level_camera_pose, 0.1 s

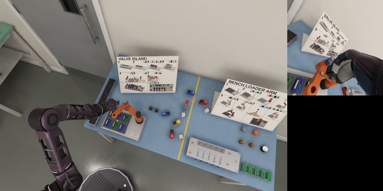R -213 1032 391, 25 97 5, 64 -20 74, 21, tips 13 21 104, 19 54 105, 6 56 105, -9 36 47, -19 35 42. Base. Camera 2076, -3 91 41, 100 3 0
R447758348525597505564480574021t500500500i500500500m500500500r500500500l500500500 B500500500

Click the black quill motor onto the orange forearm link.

R447759348525597504564480574006t503527490i498486495m498487495
